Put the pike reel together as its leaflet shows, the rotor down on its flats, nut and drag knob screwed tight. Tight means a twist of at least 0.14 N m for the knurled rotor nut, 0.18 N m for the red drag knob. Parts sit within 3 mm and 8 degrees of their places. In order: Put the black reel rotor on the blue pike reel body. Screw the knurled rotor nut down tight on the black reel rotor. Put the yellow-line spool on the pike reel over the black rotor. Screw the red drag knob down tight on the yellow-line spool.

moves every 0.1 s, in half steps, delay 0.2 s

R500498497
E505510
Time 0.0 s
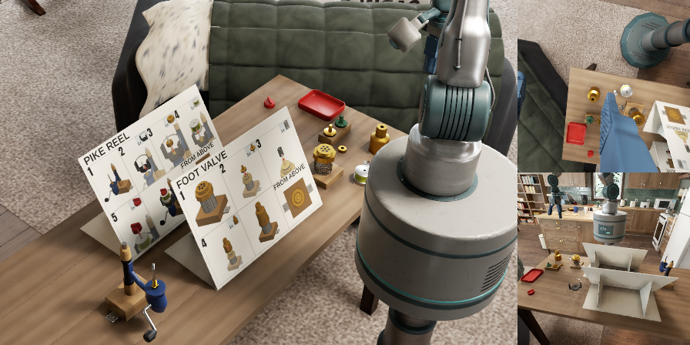C541 R627765658500600500429500429090e618628597

E519534
E538569
E556602
E569626
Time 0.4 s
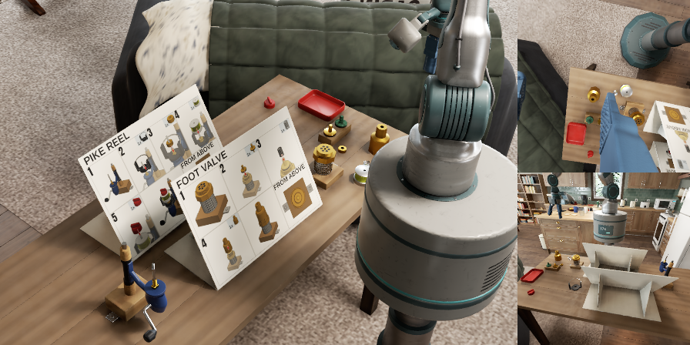C541 R627765658500600500429500429090e618628598

E573632
E567621
E551593
E531557
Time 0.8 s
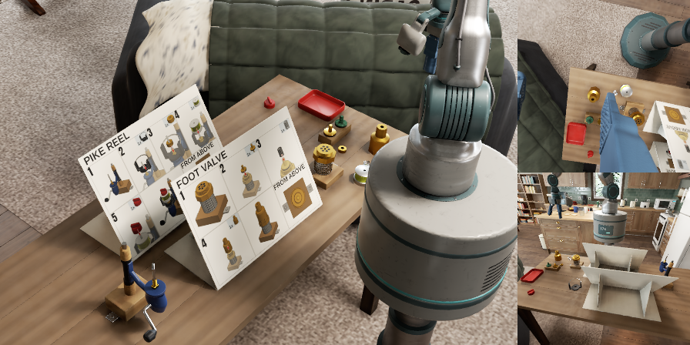C541 R627765658500600500429500429090e618628598

hold
hold
hold
hold
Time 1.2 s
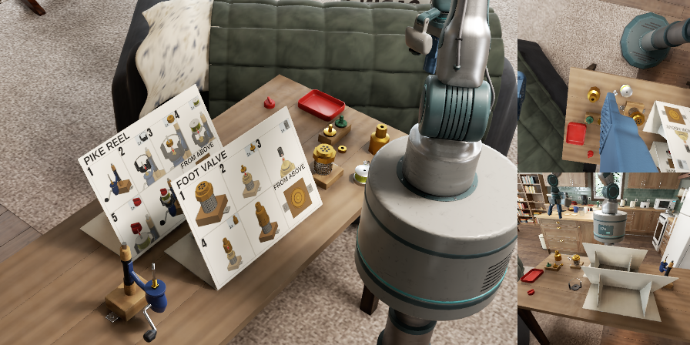C541 R627765658500600500429500429090e618628598

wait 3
R500504497e501510501
R500518497e501522501
R500532494e500536503
R499542496e501544504
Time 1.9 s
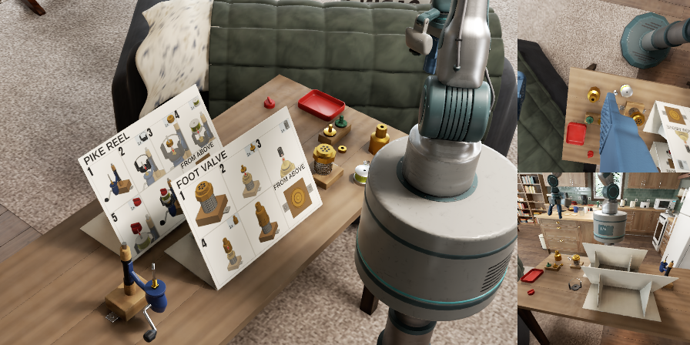C541 R627767658500600500429500429090e618630598

R500552497e500550508
R500552497e501552507
R500548497e501550504
R500542497e501546501
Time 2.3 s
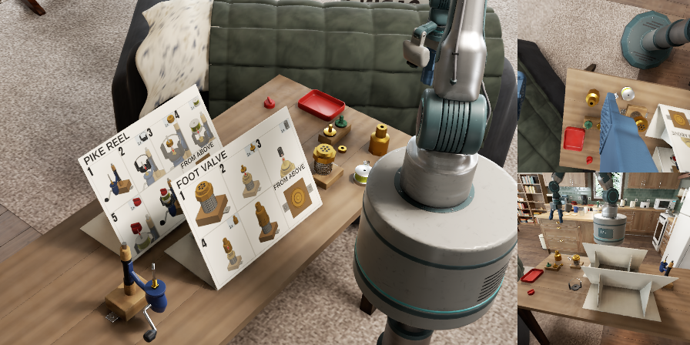C541 R627776658500600500429500429090e618636598

R500542497e500546503
R500542497e500546503
R500542497e500546503
R500538497e500544500
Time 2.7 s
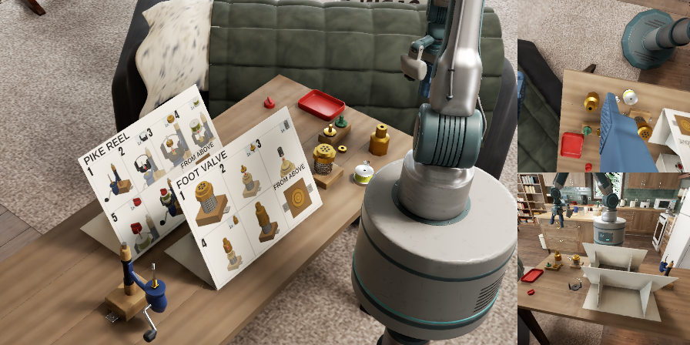C541 R627786658500600500429500429090e618646599

R500540497e501546501
R500542497e500546503
R500540497e501546501
R500542497e501546501
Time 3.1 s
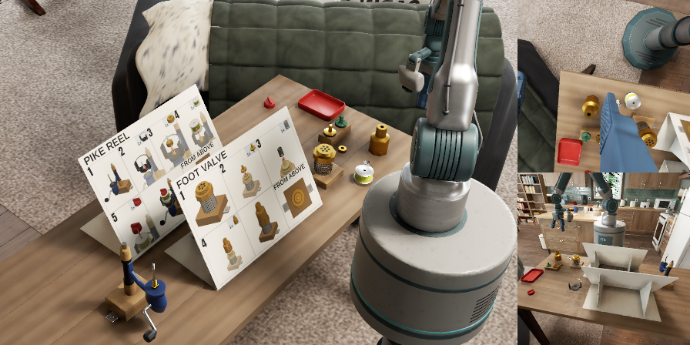C541 R627794658500600500429500429090e618655599

R500540497e500546500
R500538497e500544497
R500526497e499538493
R500514497e499524496
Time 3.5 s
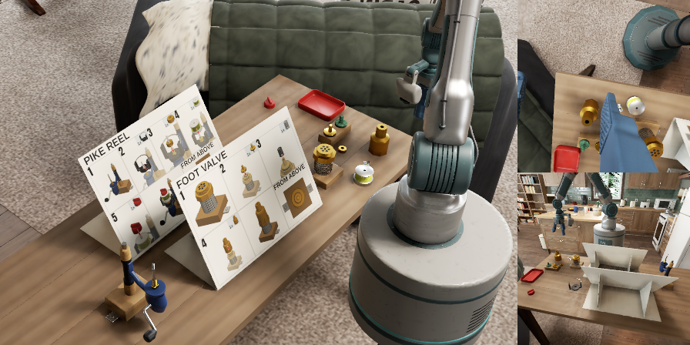C541 R627803658500600500429500429090e618664599

hold
hold
hold
hold
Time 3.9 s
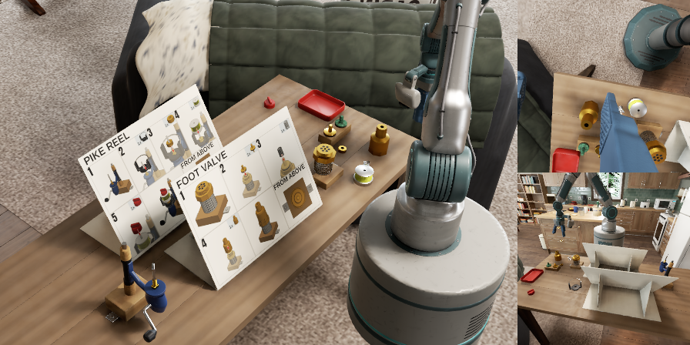C541 R627806658500600500429500429090e618669597

hold
R472500500500500500488
R439500504500500500466
R402504510
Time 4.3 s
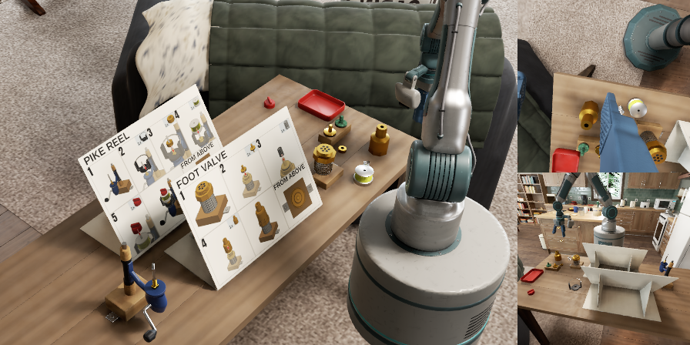C541 R626806658500600500429500430090e617669598

R384508515500500500460
R374508519501496501500
R374504522501490501480
R373496522501486501500
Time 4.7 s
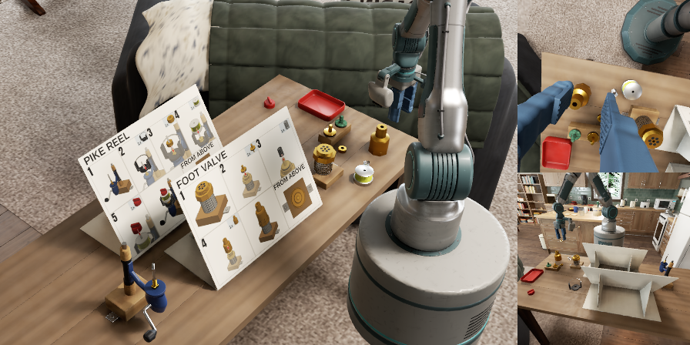C541 R604808662501600499430500429034e607671601

R369490522501484501500
R369486525500482503500
R370486524500480503500
R370488527500478503500
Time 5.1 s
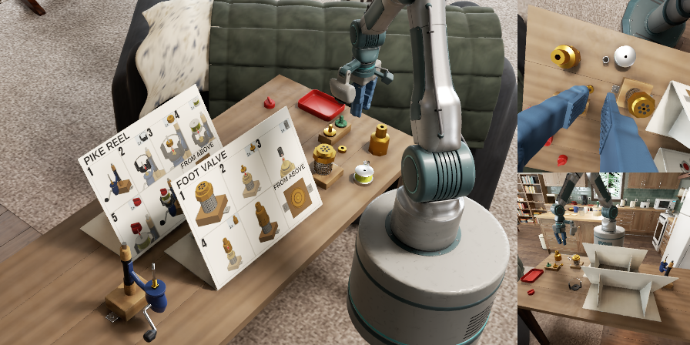C541 R581807666501600500436501423022e597673602

R368492526501476502500
R364500525501476502500
R363510522501476502500
R365524522501478502500
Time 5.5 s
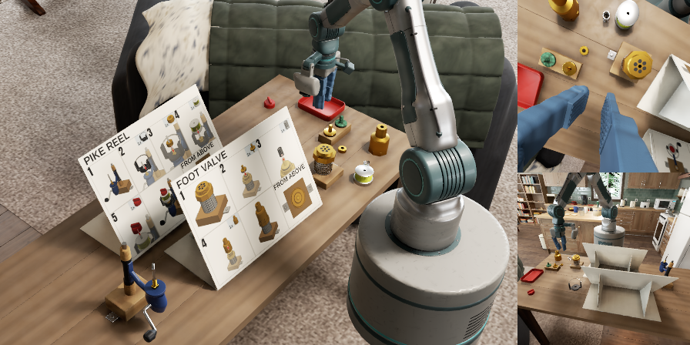C541 R555806672501600500449500414022e585678605

R371536521501478502500
R380552517501480502500
R388564513502480504500
R400572508501482504500
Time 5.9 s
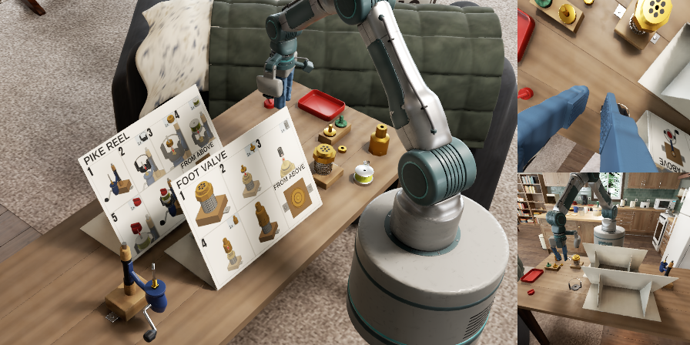C541 R528812676501600500463500407022e570689610

R416572508501486504500
R443562505501492502500
R467550501502494501500
R489546499
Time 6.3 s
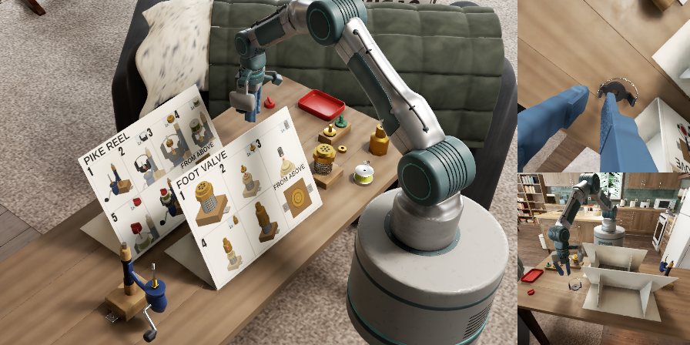C541 R509826678501600499473500404022e557705615

R498546499
R504532499
R502512499
R501498498
